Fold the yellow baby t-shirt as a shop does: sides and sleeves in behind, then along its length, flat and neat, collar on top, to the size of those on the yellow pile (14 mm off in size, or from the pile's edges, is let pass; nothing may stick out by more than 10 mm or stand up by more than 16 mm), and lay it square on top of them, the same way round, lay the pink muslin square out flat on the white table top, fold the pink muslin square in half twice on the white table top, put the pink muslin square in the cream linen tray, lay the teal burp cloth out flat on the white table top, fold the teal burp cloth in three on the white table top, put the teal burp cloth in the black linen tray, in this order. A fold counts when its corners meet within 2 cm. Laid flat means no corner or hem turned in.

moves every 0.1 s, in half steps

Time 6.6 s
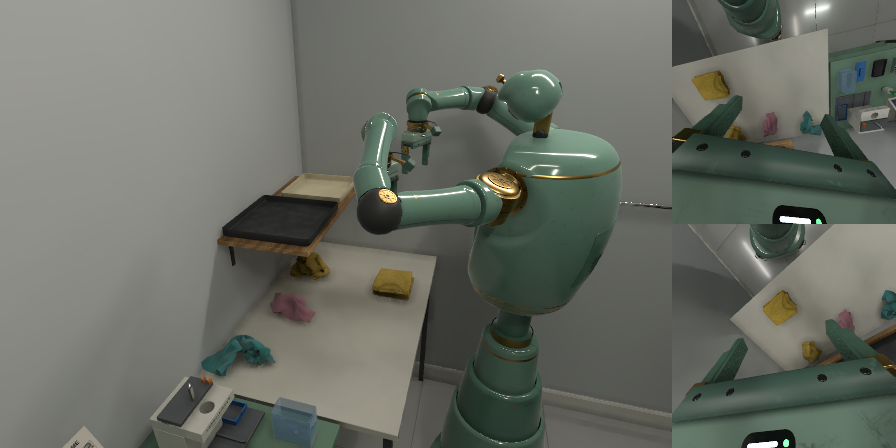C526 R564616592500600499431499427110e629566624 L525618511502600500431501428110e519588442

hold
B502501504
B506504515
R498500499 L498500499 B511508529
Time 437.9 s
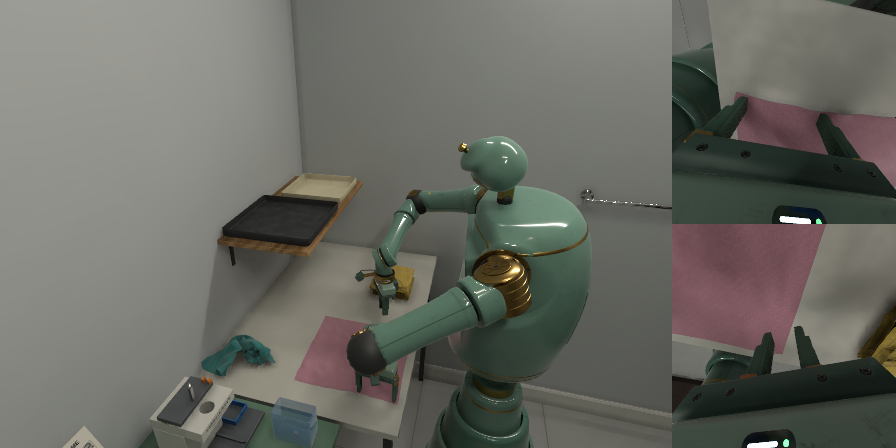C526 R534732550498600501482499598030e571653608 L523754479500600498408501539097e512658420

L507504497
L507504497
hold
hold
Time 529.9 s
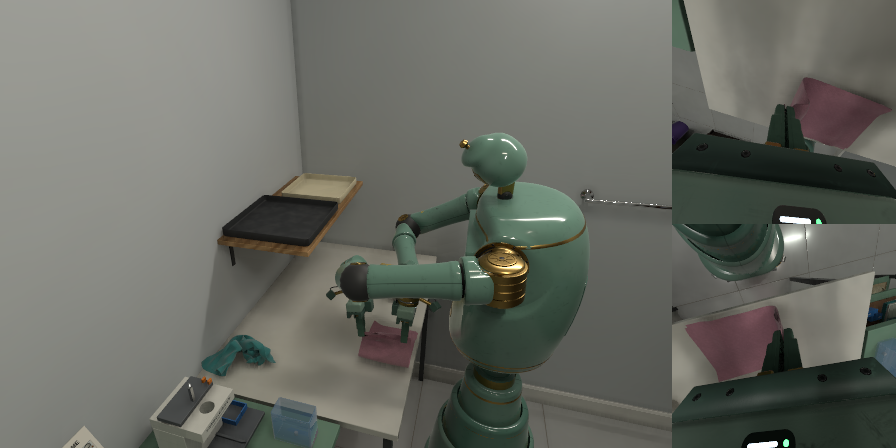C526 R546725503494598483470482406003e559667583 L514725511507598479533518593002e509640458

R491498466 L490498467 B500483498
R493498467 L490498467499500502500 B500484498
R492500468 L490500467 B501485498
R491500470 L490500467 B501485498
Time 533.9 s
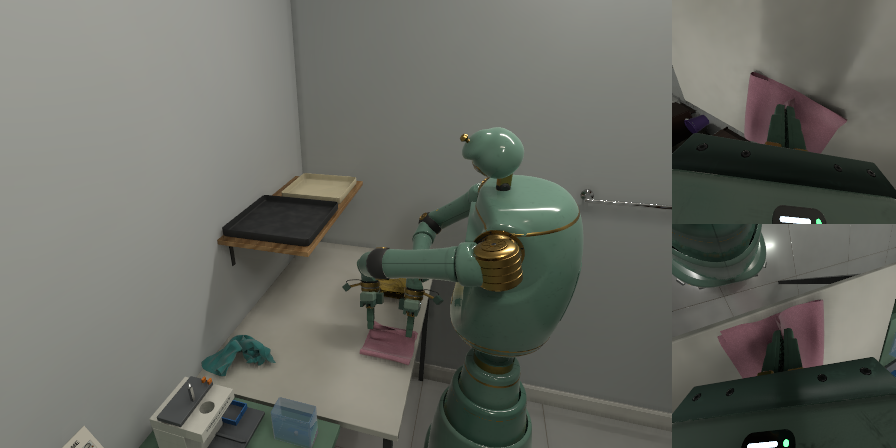C526 R555744530486591460472458414003e587681617 L524743541497590457531542585002e528655502

R509514523494500501500 L508510524496502502500
R509512523 L506508523496502502500e531526525
R508512522496500502500 L506508523495500504500
R509512520496498502500 L508508522
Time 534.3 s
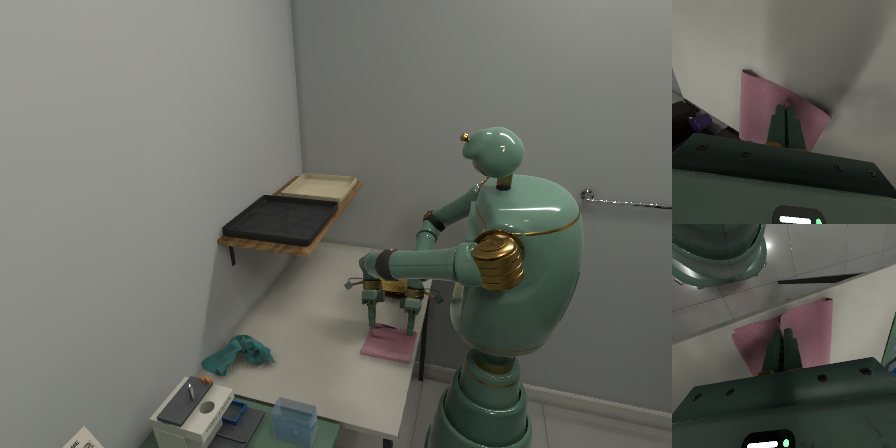C526 R556747534485590458473456415003e592681622 L525745545496589454531545584002e535660508

R509510520494500501500 L508506522498502503500e534524524
R507508519 L506506520496502502500
R505506515497500501500 L506504516
R505504510 L505502510499500502500
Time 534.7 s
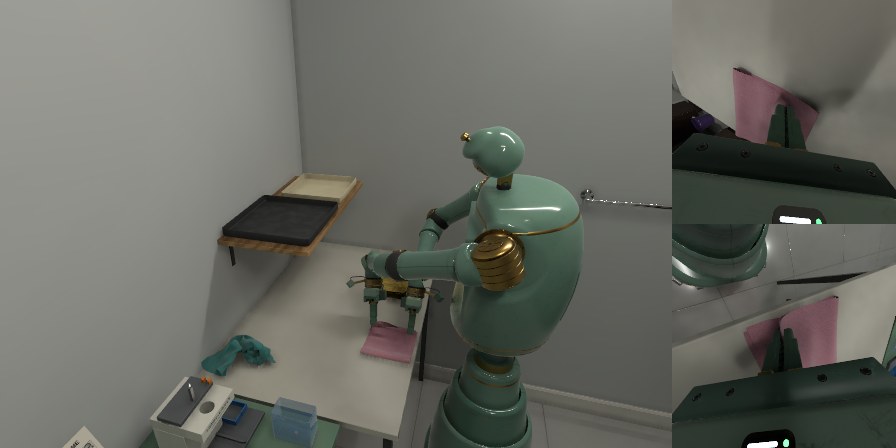C526 R557749539485588455473453416003e596680625 L527746550495588452531547583002e543664514

R504502505 L501500506
hold
L500500500
hold
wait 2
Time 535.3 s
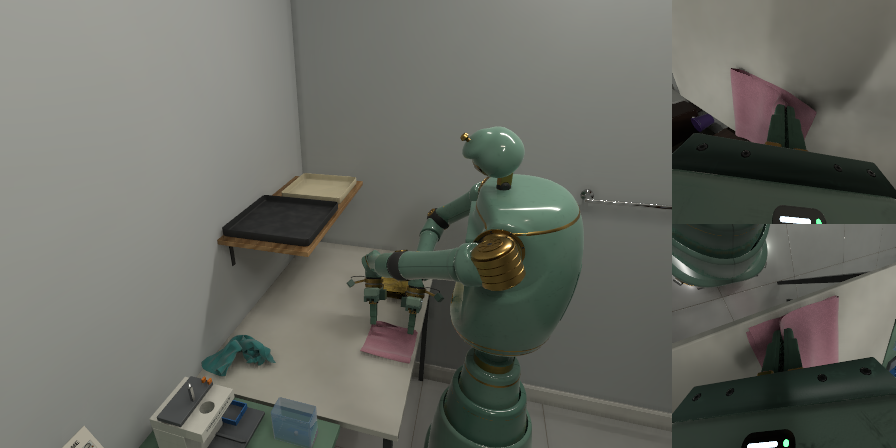C526 R558749539485588455473453416003e597680625 L527746550495588452531547583002e544664515

R501502503497500501500 L502502504503500499500
R503502507 L503504509507500500500
R503504509497500501500 L506508513512500500500
R505504510497500501500 L506508516512500500500
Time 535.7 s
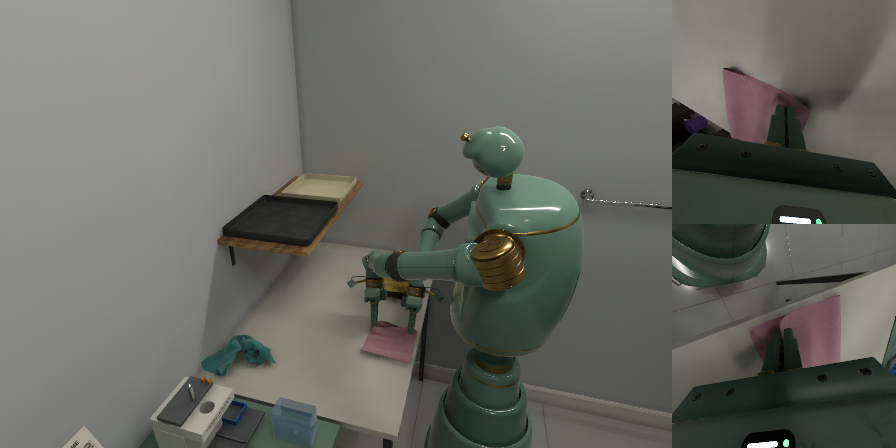C526 R558750541484587454473451417003e598680626 L528748552495590457531542585002e543664514

R505506510497500501500 L506508516513500499500
R505506510497500501500 L506508516514500500500
R503506509497500501500 L504508512512500500500
R503502507497498501500 L503506509509500501500
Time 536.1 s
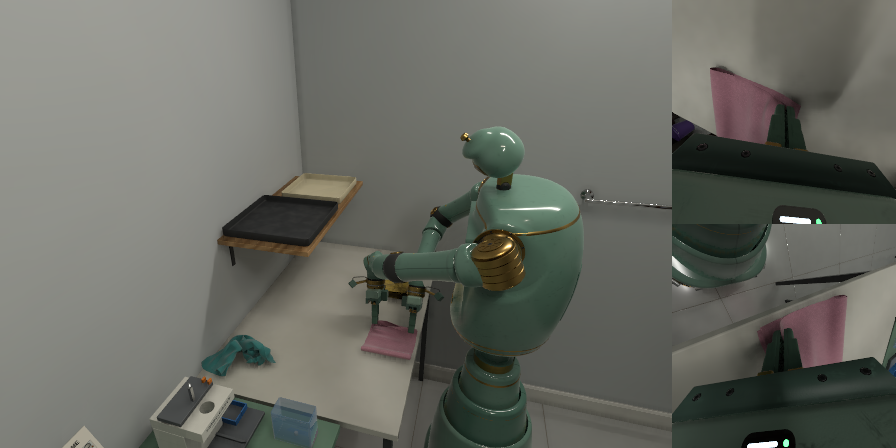C526 R559751543484586452474450418003e600679628 L529749555495593465531535588002e541664512

R502500504
hold
hold
R499498497500500500514 L498498496500500500514
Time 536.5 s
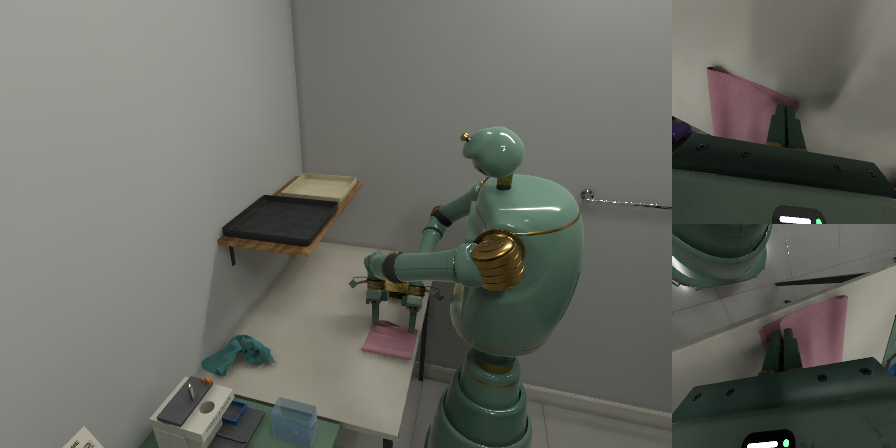C526 R559751543484586452474449418003e601679629 L529750556495594466531534589003e540664511

R499498494500500500509 L499498494500500500510
R499496494 L499498494
R499496494500500500505 L499496494500500500506
R499496494 L499496494
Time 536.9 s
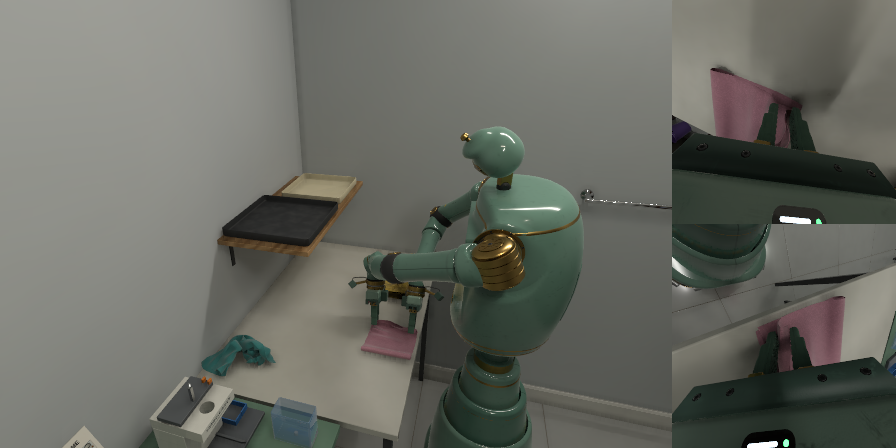C526 R559750542485586452474449418018e600679628 L528749554495594466531534589018e539663510

R498496496 L500498496
R500496500502500501500 L500500500501500498500
R503498507503500499500 L501500506503500499500
R506500513506502499500 L505500510506500499500
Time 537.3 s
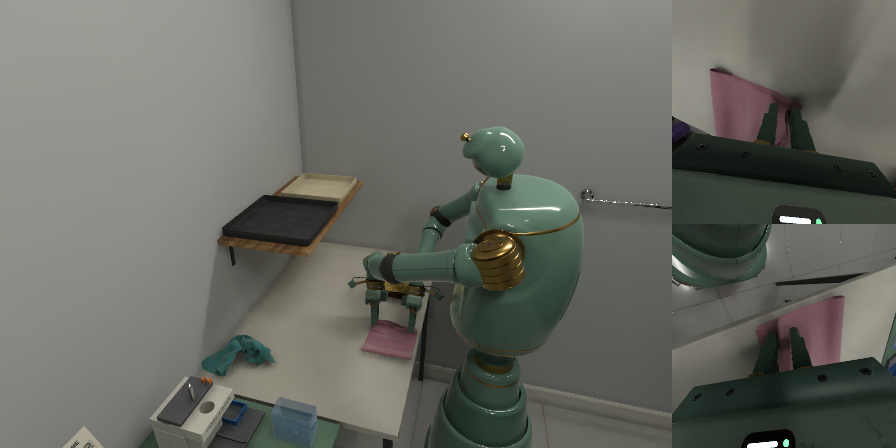C526 R559750543485587453474451417018e600679628 L528749555495594467531532589018e538663510

R508500517508502498500 L507500514508500498500
R509500520512500496500 L506500516509500497500
R508500522512500496500 L505498518509500497500
R506502520514500497500 L506500516511500498500
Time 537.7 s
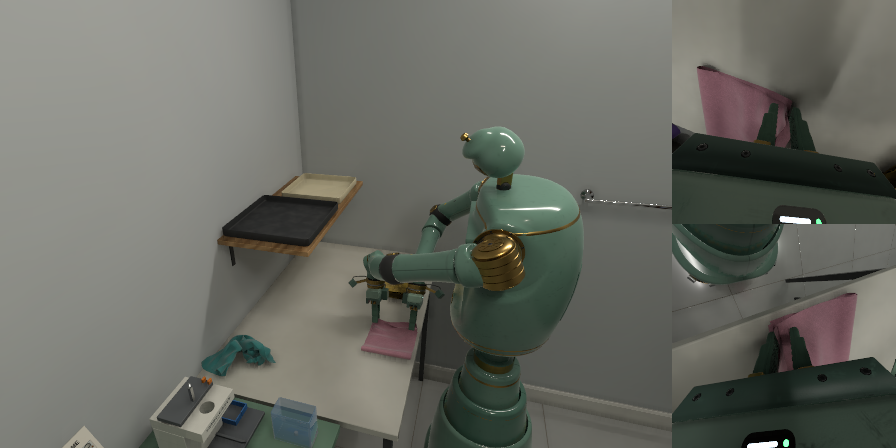C526 R560750547486591460472458414018e600678629 L530749558498596474532526591018e538663509

R506502520515500495500 L506500516512500496500
R505500515515500495500 L506500513509500497500
R505498510515500495500 L503498509508500498500
R506494506515500495500 L502494504508500498500
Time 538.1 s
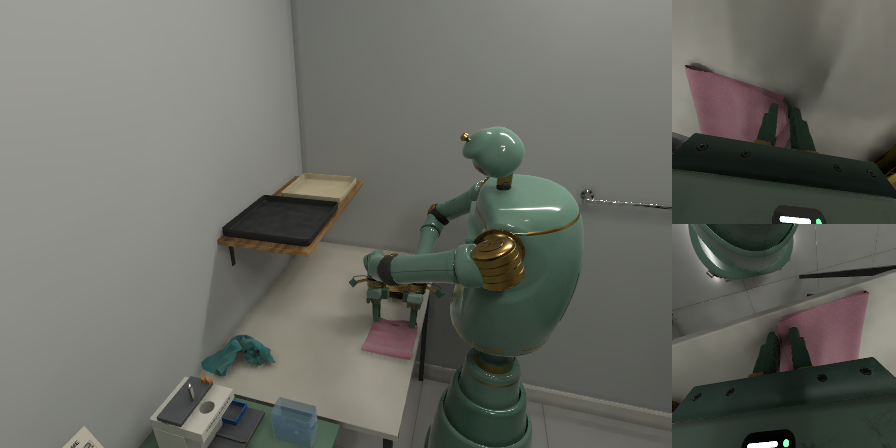C526 R561750550489595471471469410018e597677629 L531749561500598481532519593018e536663508

R503488502515500495500 L501488503507500497500
R500482500515500495500 L502482501507500497500
R501476503516500494500 L502476501
R500472500516500494500 L502474501504500498500
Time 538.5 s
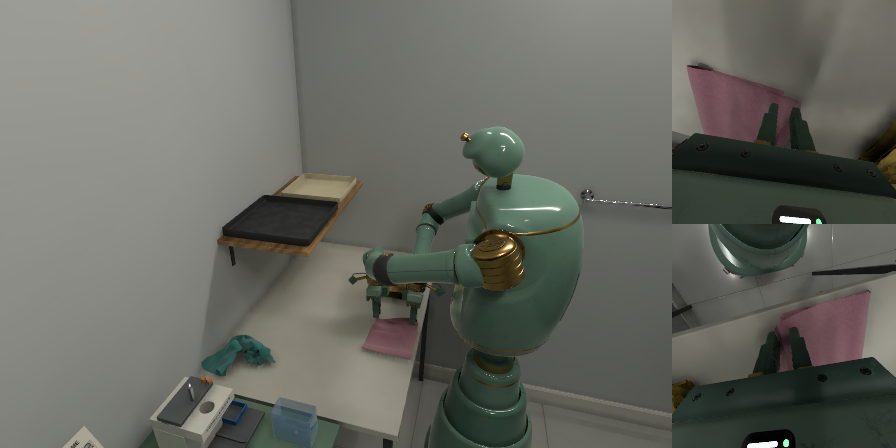C526 R561747551492598480470478407018e592675626 L531746561501599484533515593018e532661505

R500474500515500495500 L500474500504500498500e479478489
R500478500512500496500 L500476500504500498500
R500482500509500497500 L500482500503500499500
R502488501506500499500 L500488500
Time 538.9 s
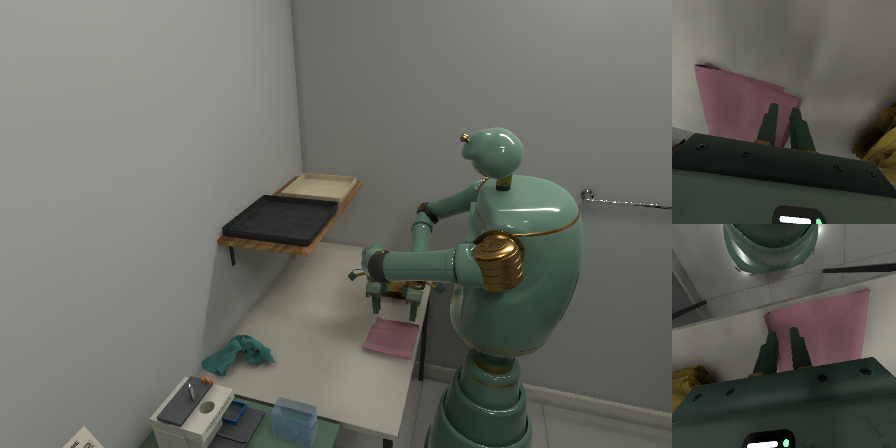C526 R561742551495599489470488405018e586673624 L531741561502599487533511594018e529657503

hold
R501500498
hold
R500500500500500500505 L502500501500500500505
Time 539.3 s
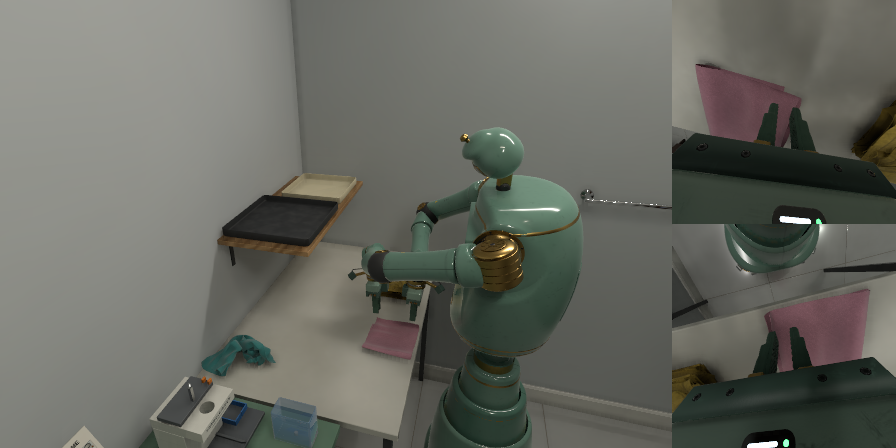C526 R561742551495599490470489405018e585673624 L531741561502599487533512594018e529657502

R503502502501500498500 L503504502
R504506505501500498505 L505508503503498499505
R505508508504500498500 L504512505504498500500
R505510508504500498504 L506512506504500500505
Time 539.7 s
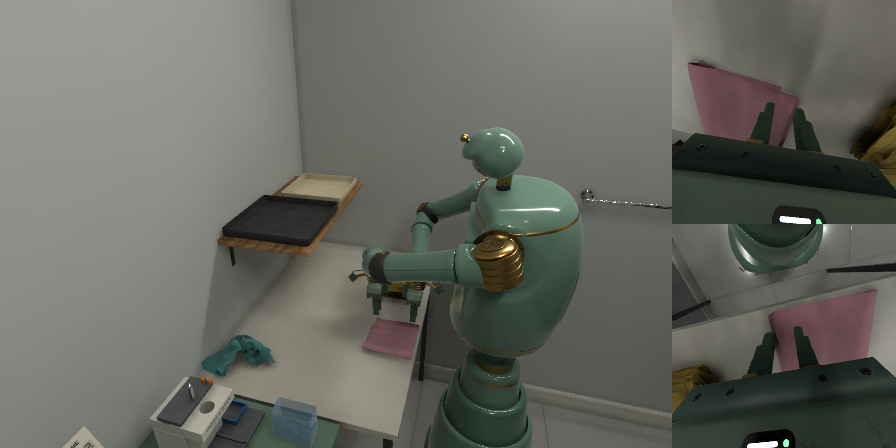C526 R562743552497600491469490405028e585673624 L531742562502599489532510594027e529658502

R505512508504500498500 L507514507504500500500
R506512509504500498505 L506516506504500500504
R505512508 L504516505
R502514504501500498500 L502516504
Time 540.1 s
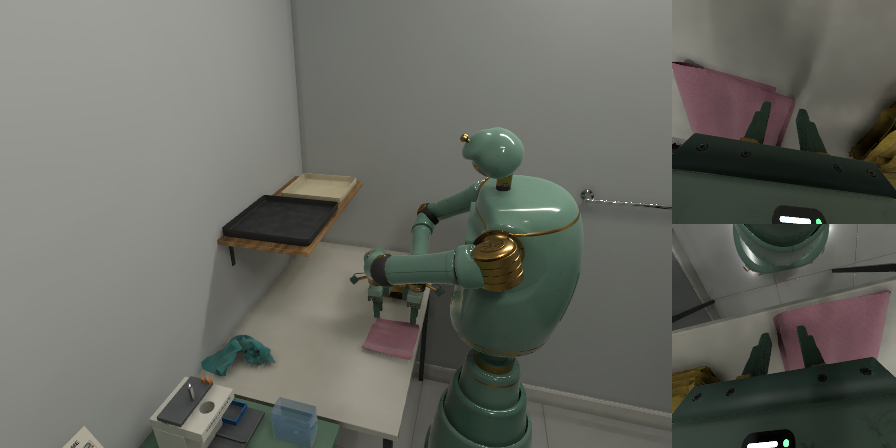C526 R563746554498600493469493405037e586674623 L532746564502600491532508594036e530661503

R501516503 L502516504
R502518501 L503518502
R502520501 L502518501502500501500
R501520498 L502520501
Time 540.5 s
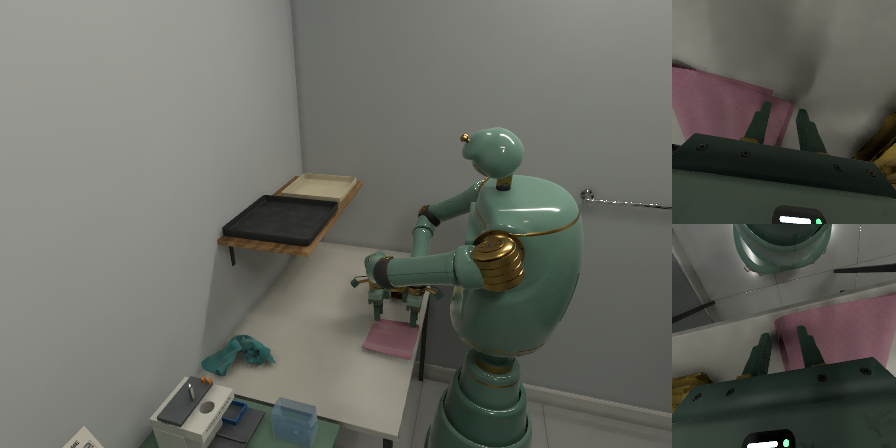C526 R563750554499600493469493405037e587676623 L533750564502600492532507594036e533663504

R500518500 L500518500
R500516500 L500516500
R501512498 L500512500
R501508498 L500510500
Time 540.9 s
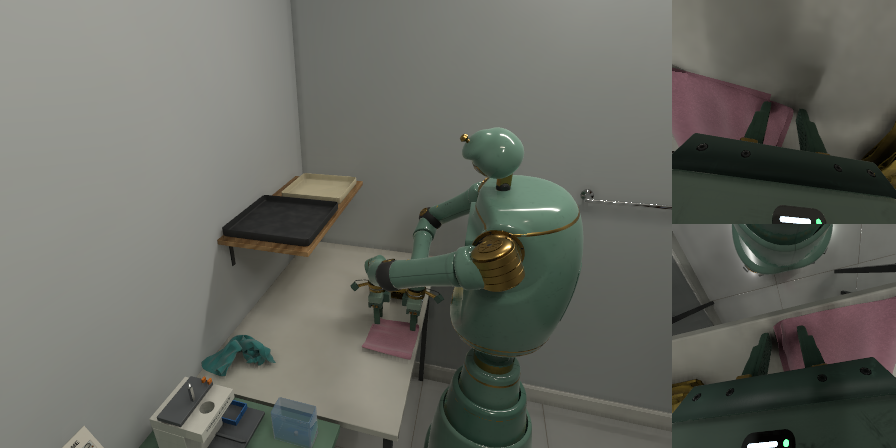C526 R563753554499600493469493405037e588677622 L533754564502600492532507594036e535666505

R500506500 L500506500
R500506500 L503504499
hold
hold
hold
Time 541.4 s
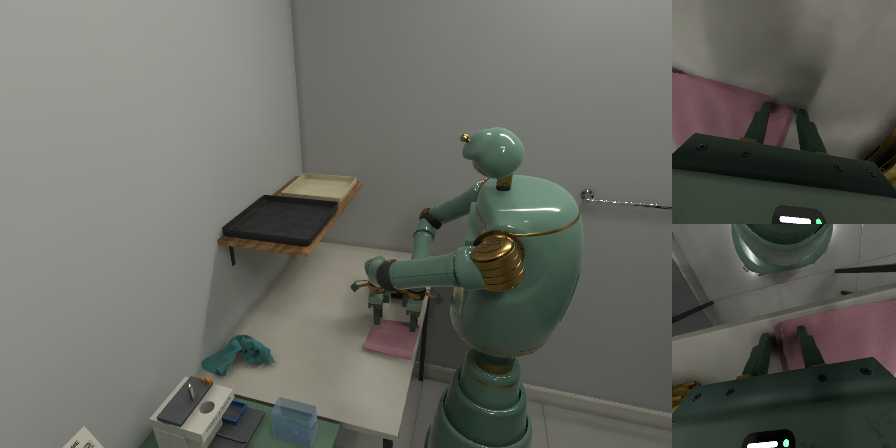C526 R563754554499600493469493405037e588678621 L532754564501600492532507595036e535666505

hold
R500502500 L503504499
R500504500500500500494 L503504499498500499495
R499504497499500502500 L502504497
R499504494499500502495 L499504494498500499492
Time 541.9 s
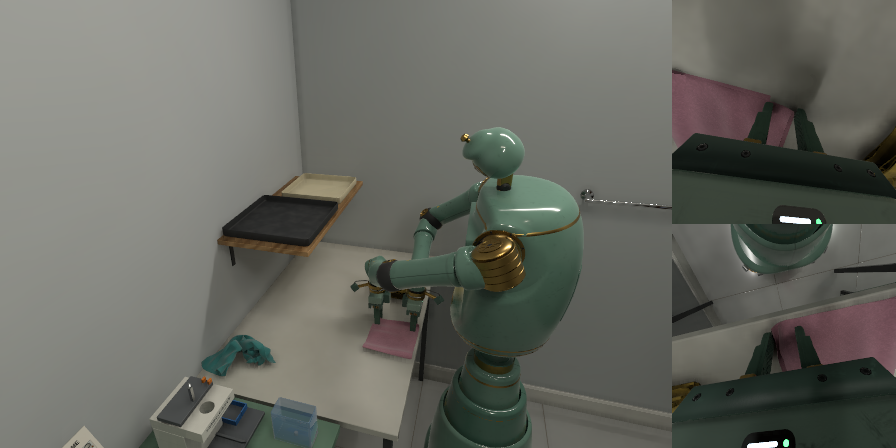C526 R563754554498600493469493405026e588678622 L533754564502600492532507595023e535666505

R498504492499500502500 L498504492
R498504492497500501493 L498504489496500500497
R498504492 L496504488
R499504494497500501496 L498506489496500500493
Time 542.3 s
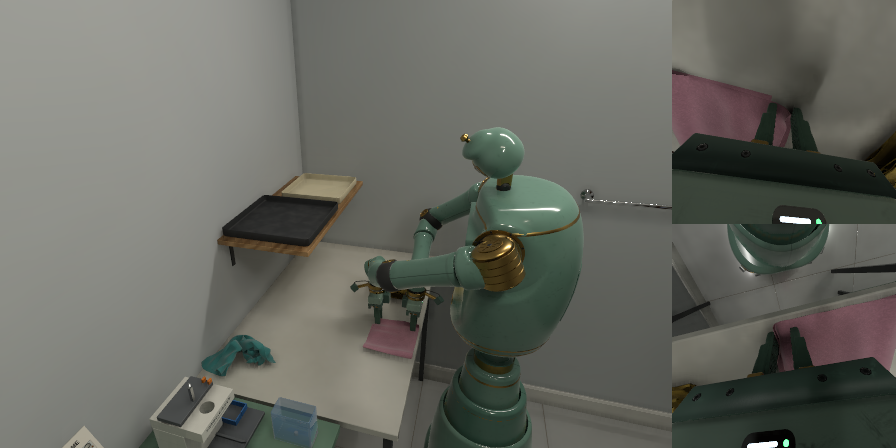C526 R562754552497600491469491405015e588678621 L532754563502600491532508594014e535666504

R498504492 L496506488496500502500
R500504493499500502495 L496504488496500502495
R500504493497500501500 L495504485494500501500
R499504494497500501497 L496504488496500500497
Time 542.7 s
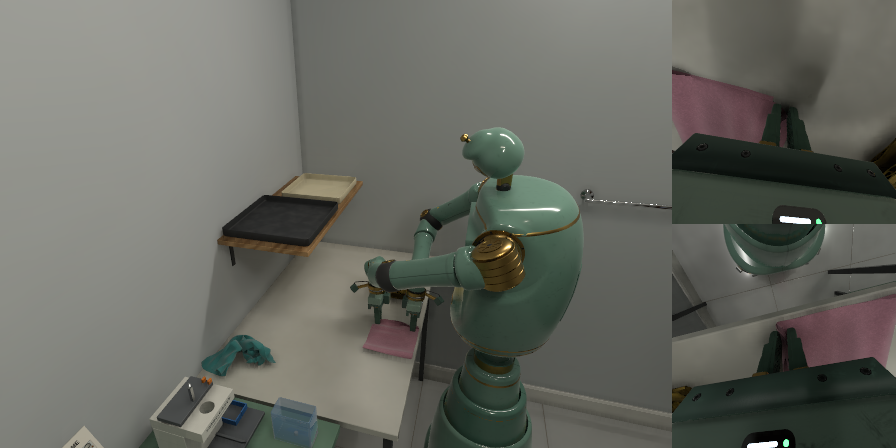C526 R562754551497599489470489405008e588679621 L532754562501599489532510594005e534666504

R499504494 L496506488494500501500
R499504494499502502497 L498504489494500501497
R499506494497502501500 L496504488
R499504494 L497506491497500501500
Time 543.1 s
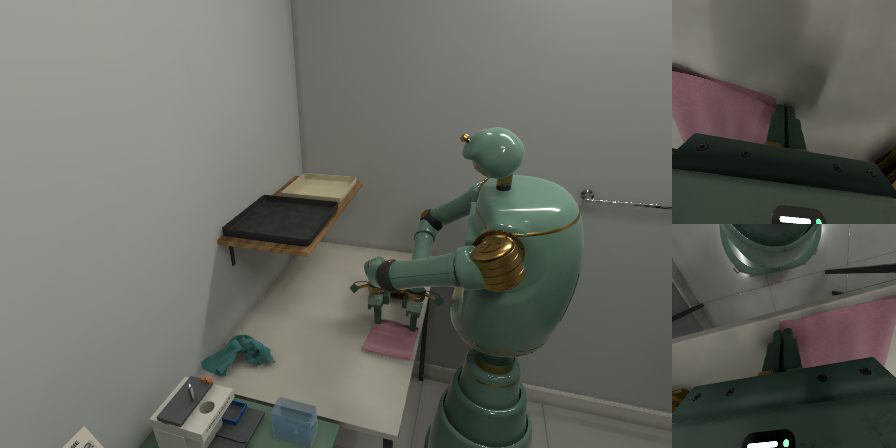C526 R562754550496599488469487406002e589679621 L532754561501599488532511594002e534666504

L497506491
L495504492
hold
R499506497
L497506493
R501504498
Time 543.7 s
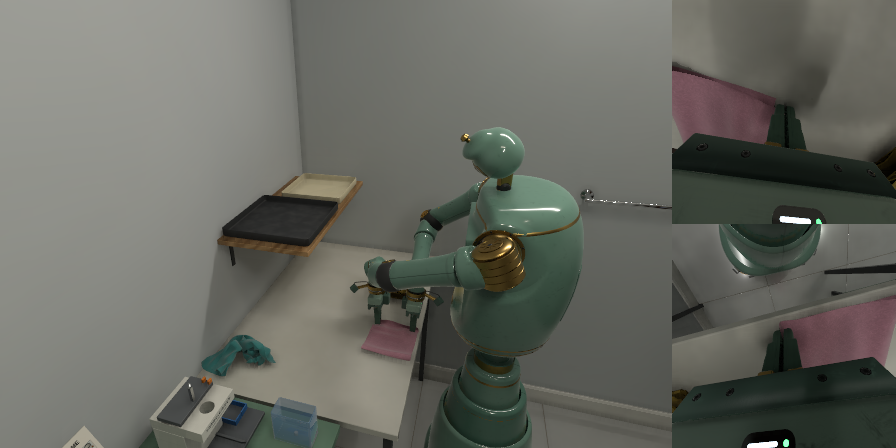C526 R562754550496599488469487406002e589679621 L532754561501599488532511594002e534666504

hold
hold
R501506498
L497504493
hold
hold
R501504498 L497506493
hold
hold
hold
R500506500 L497504493
hold
R501506498500500500500
R501504498 L497506493
hold
R500506500
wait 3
R500504500
hold
L497504493
R501506498
hold
L496506495
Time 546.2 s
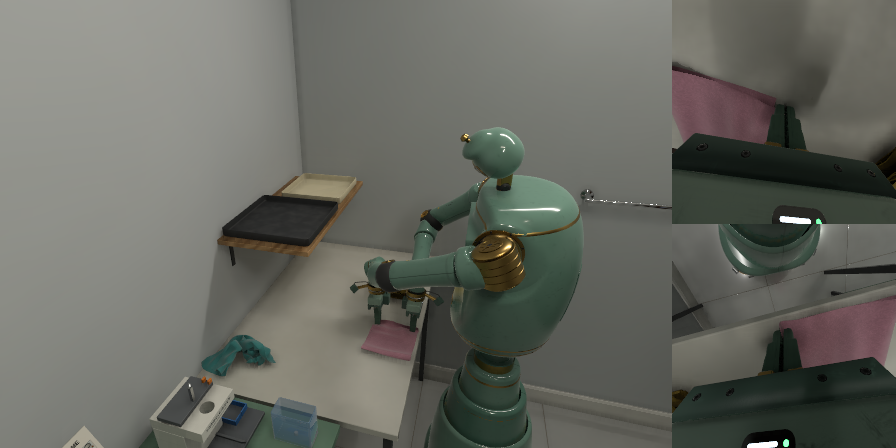C526 R562754550496599488469487406002e589679621 L532754561501599488532512594002e534666504

R500504500
hold
R500506500
hold
hold
L496504495
hold
hold
R500504500 L496506495
hold
R500506500
hold
hold
L496504495
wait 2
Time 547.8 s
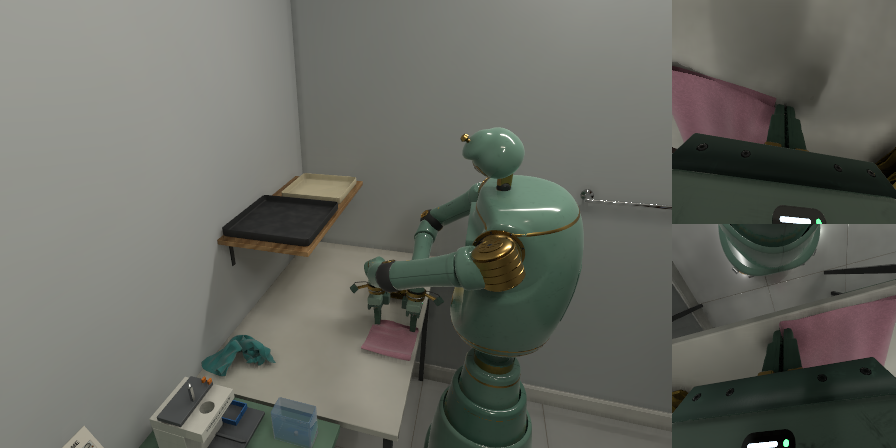C526 R562754550496599488469487406002e589679621 L532754561501599487532512594002e534666504

R500504500 L496506495
hold
R500506500
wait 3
R499498497 L494498491496500502500
R498492492 L493490486
R496484488500498500500 L493482486
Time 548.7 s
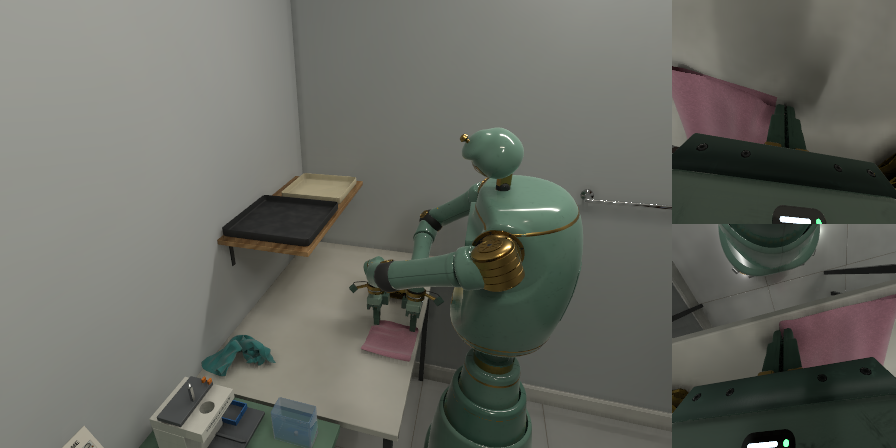C526 R561753549496599488469487406002e588679620 L530753559500599486532514594002e533666503

R495476485 L494476484499500502500
R495472482 L492472483
R494472480501500498500 L490470479498500499500
R490468475 L487468475498498496500
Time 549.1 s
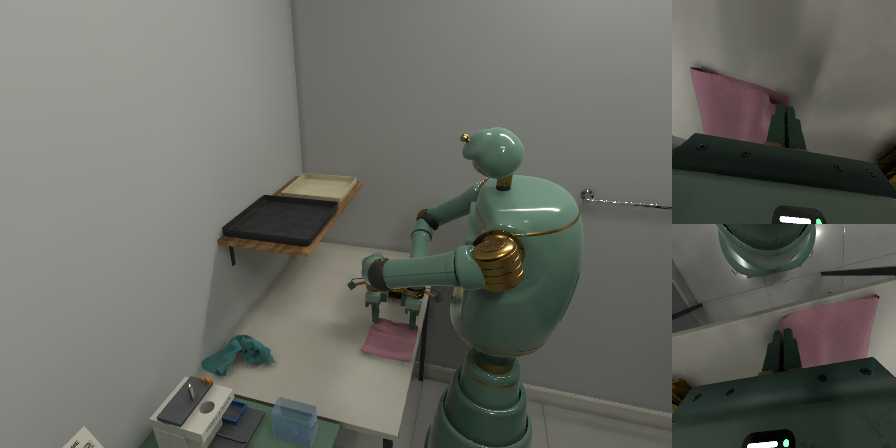C526 R560747545497599488470488405002e585678619 L529747555500599485532514594002e528662499

R491466470 L487466472
R492464468 L486464470499500497500
R491462466 L486464467502500497500
R491462463503500499500 L484462466502500497500
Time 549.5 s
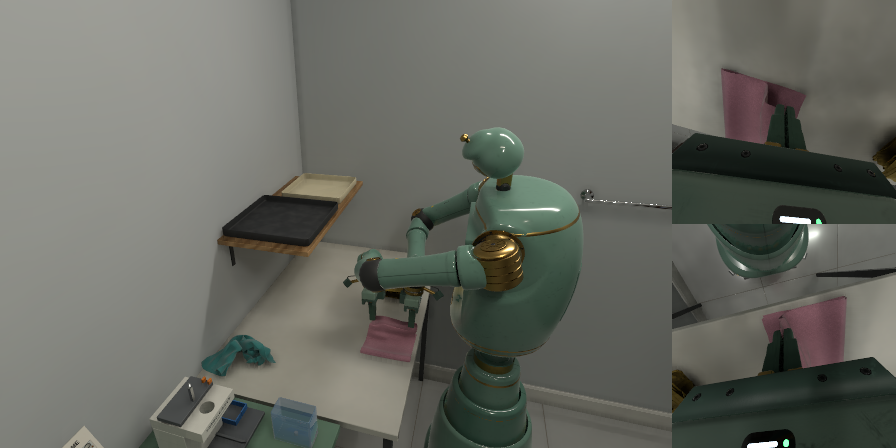C526 R558740539497599488470488405002e579675614 L526740549502599486532513594002e522657491

R489462462 L485460464502500497500
R489462462504500498500 L485460464
R488464464504500498500 L486464462501500498500
R491466463504500498500 L486466462501500498500e481470459
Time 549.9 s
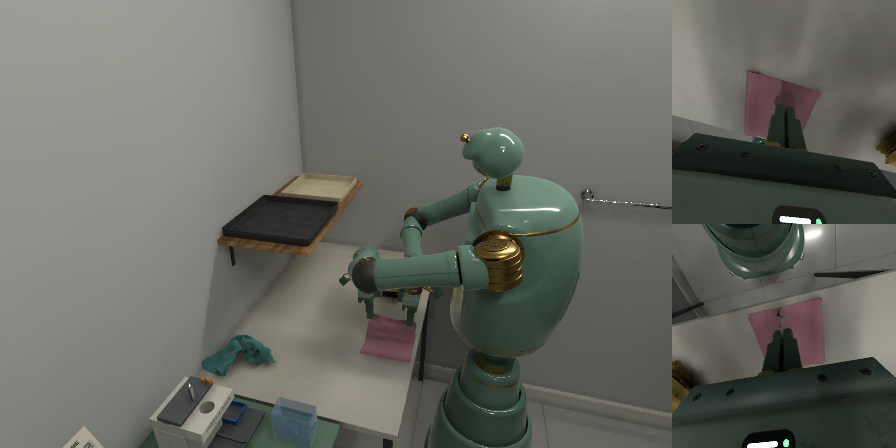C526 R555732530498600491470491405002e570671606 L523731541504599487532511594002e517651482

R491468463 L488466464504500498500
R491468463503500499500 L488468464
R491470463503500499500 L486470462503500499500
R489474462503500499500 L486476462503500499500
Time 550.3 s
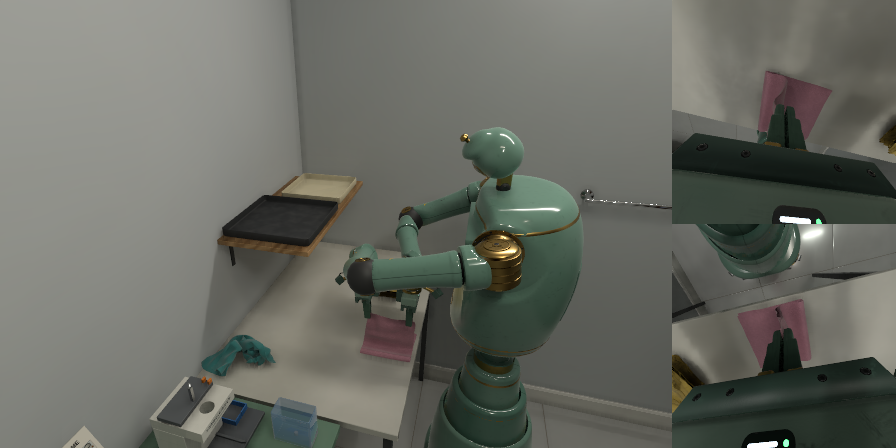C526 R552725522498600493470493405002e564666598 L520725533505599490532508594002e513645472

R490480460503500499500 L486482462503500499500
R489486462504500498500 L486486462503500499500
R491490463504500498500 L486490462504500498500
R491492463506500499500 L486494462506500499500
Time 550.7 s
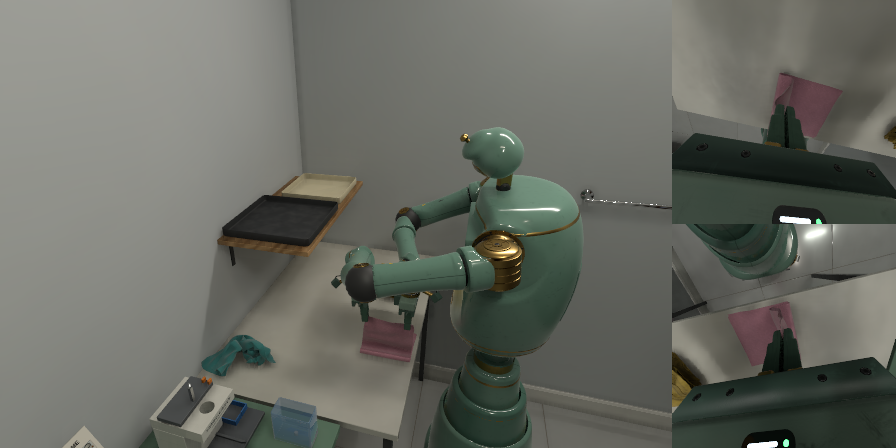C526 R550723515499600496469496405002e560663589 L518722526506600492532506595002e512643462

R489494462506500499500 L486496462506500499500
R490496465504500498500 L487496465504500500500
R490498467 L489498469503500499500
R492504471 L490506472
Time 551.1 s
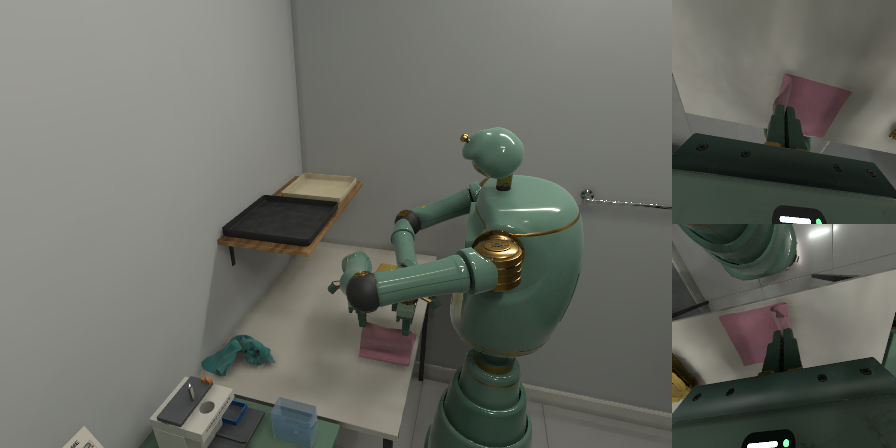C526 R547722507501600499469499405002e558661579 L515722518507600495532502595002e513643453

R494512472 L490514472
R494518477 L492518476
R495518482500500500500 L493518481
R499512490 L497512491
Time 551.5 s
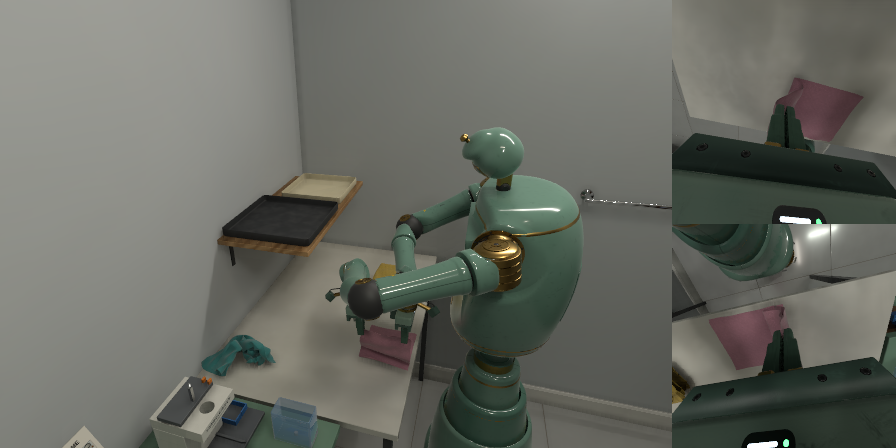C526 R546725503501600500469500405002e558663574 L514725513507600495532502595002e513645448

hold
hold
hold
hold
R502506508497500501500e506514513 L499504509499500502500
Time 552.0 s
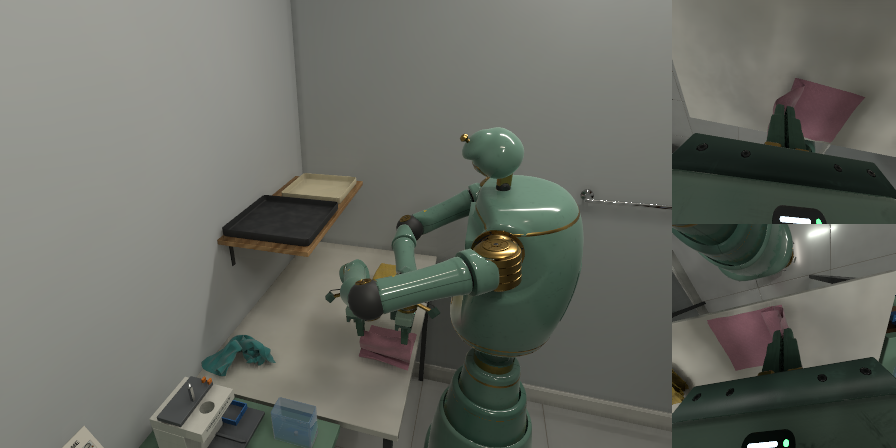C526 R546725502501600499469500405002e558663573 L514726513507600495532502595002e513645448

R504512517496500502500 L502510518498500503500
R507516526493500503500 L504514527495500504500
R508518529492500502500 L506516528493500503500
R509522530491500503500 L508518529493500503500
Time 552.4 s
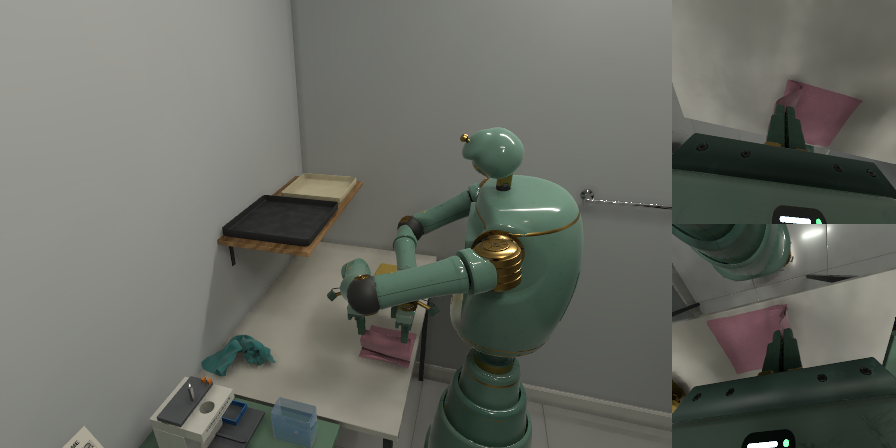C526 R547729508499600494469494405002e560667580 L515729518506599491532507595002e513647455

R510522528491500503500 L508520529493500503500
R509522527491500503500 L508520529493500503500
R509522527491500503500 L509520527493500503500
R510522528491500503500 L509522527493502503500
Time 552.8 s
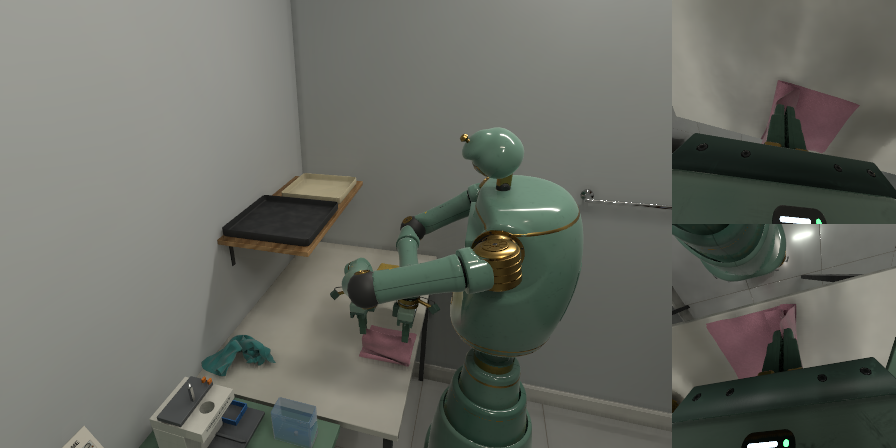C526 R548733513496599488469487406002e565672589 L516733523504599486532512594002e513650465

R511524526489500502500 L510524528492502505500
R511524526489500502500 L509524527492500505500
R511524526489500502500 L509522527495500504500
R510522525491500503500 L509522527495500504500
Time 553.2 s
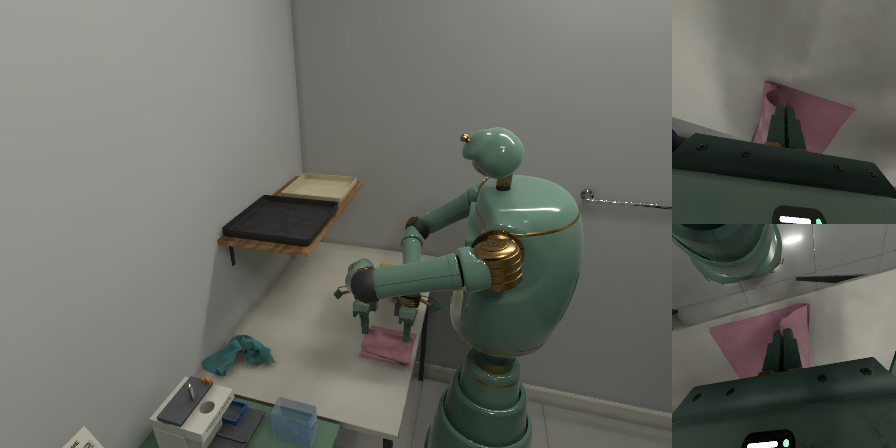C526 R551739519493598479470478407002e571677599 L518739530502598480532518593002e516653474

R510522525491500503500 L509522527492500505500
R510522525488500504500 L507522526492502505500
R511522524488500504500 L509522527493502503500
R511520524491500503500 L508520524493500503500
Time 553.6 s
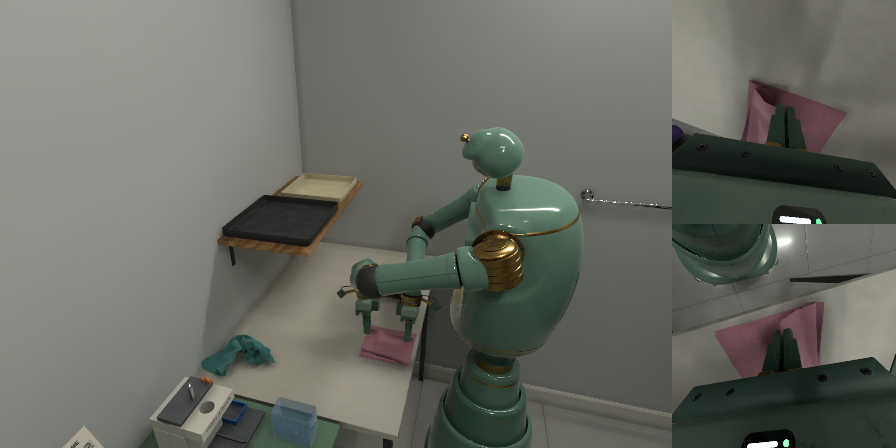C526 R552744525491595472471470409002e578680607 L520744536500597475532524592002e519657484

R509518523491500503500 L506518523493500503500
R508516522489500502500 L505516522495500504500
R508516522492500502500 L505514522495500504500
R509514520492500502500 L506514520495502504500
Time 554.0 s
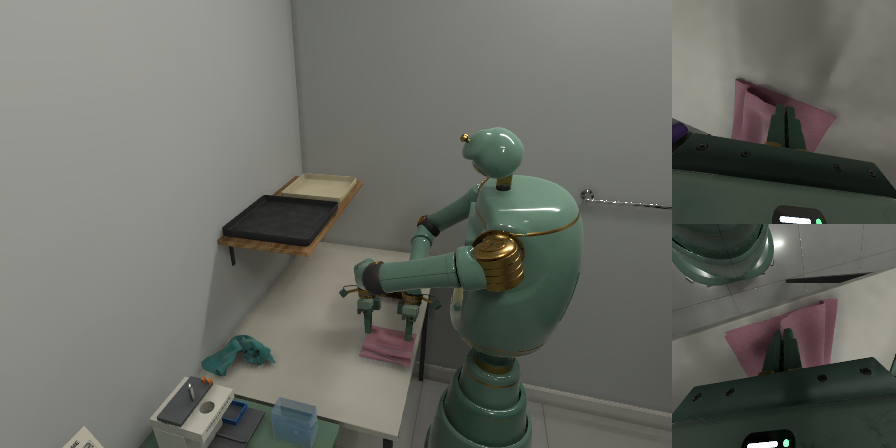C526 R554748530489593466471464411002e585682613 L521747540499595470531529590002e524660492

R509514520492500502500 L507514519496502502500
R507512519493500503500 L507512519496500502500
R508510517493498503500 L507510519
R508508517494500501500 L505506518499500502500
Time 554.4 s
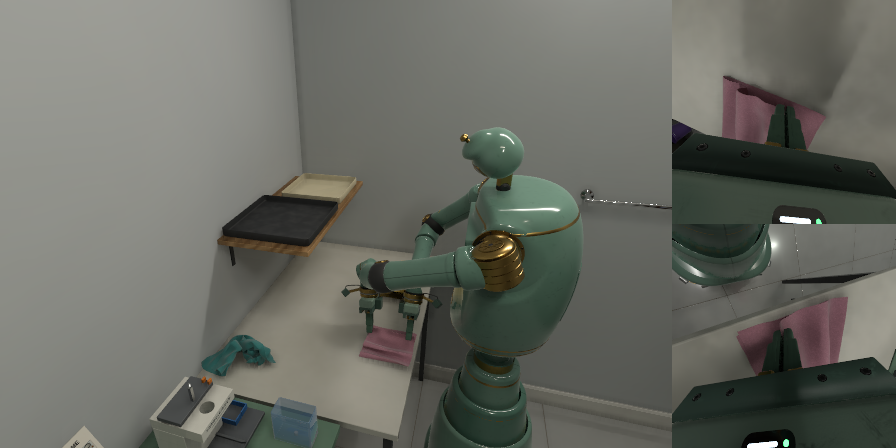C526 R555750534487591461473459413002e590683618 L523750544498595468531531590002e529663498

R506506516496500500500 L505506518499500502500
R506506516496500500500 L505506518
R506506516497500501500 L505506518499500502500
R506504513497500501500 L505504515499502502500
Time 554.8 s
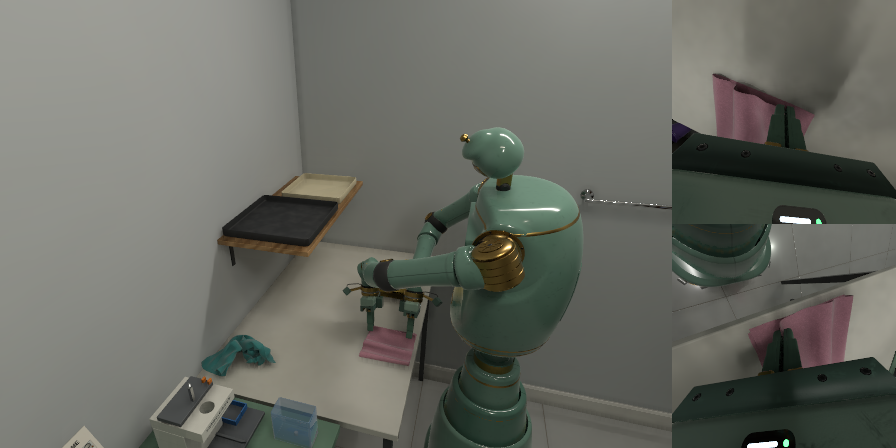C526 R556752537487590459473456414002e594682622 L524751548498594466531533589002e533665503

R505504510497500501500 L503502509
L501500506
hold
L500500500
hold
R502498501
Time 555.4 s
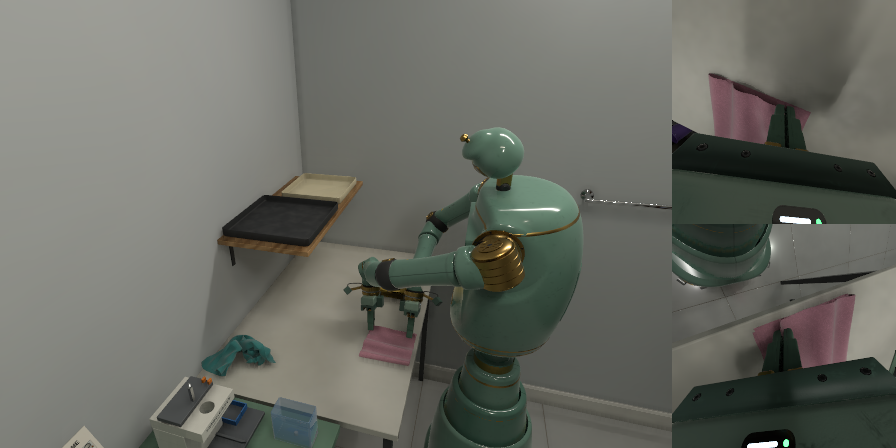C526 R557752538486590458473456415002e595682623 L524751549497594466532533589002e534665505

R502498504 L501500503
R505498508 L502500508
R504498512 L502500511
R505498515 L502500511499500502500
